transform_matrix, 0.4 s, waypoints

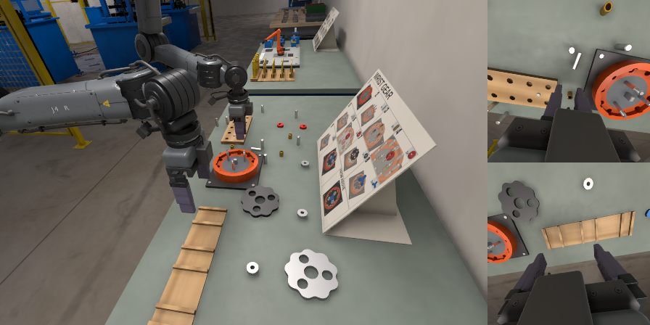R 270 -255 157, 0 0 -100, 0 -100 0, 94. L 284 137 66, 0 0 -100, 0 -100 0, 27. Base. Camera 465 -614 506, -19 78 -59, 98 18 -7
right matrix: 1.000 -0.001 -0.003 0.270 -0.001 -1.000 -0.001 -0.255 -0.003 0.001 -1.000 0.157; gripper: 0.094
left matrix: 1.000 -0.001 -0.003 0.284 -0.001 -1.000 -0.003 0.137 -0.003 0.003 -1.000 0.066; gripper: 0.027
base: 0.000 0.000 0.000

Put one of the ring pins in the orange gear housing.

left matrix: 1.000 -0.001 -0.003 0.358 -0.001 -1.000 -0.003 0.145 -0.003 0.003 -1.000 0.065
